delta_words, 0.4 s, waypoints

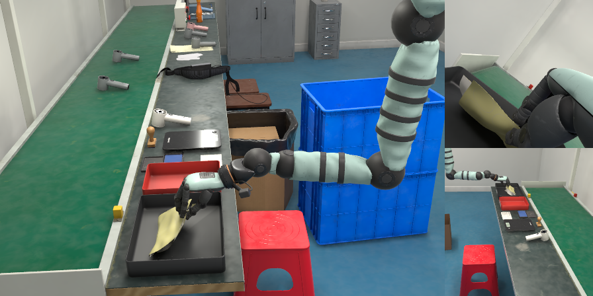R -129 710 1140, -50 86 -6, -86 -50 -10, 0, tips 15 34 125, 20 48 125, 5 49 126, -11 47 122, -28 48 109. Base. Camera 792, -2 42 91, 100 4 0

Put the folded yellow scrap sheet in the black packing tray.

R right 7 down 48 tipaway 1 tipright 6t501517495i499492497m500495498r500500500l500500500 B500500500
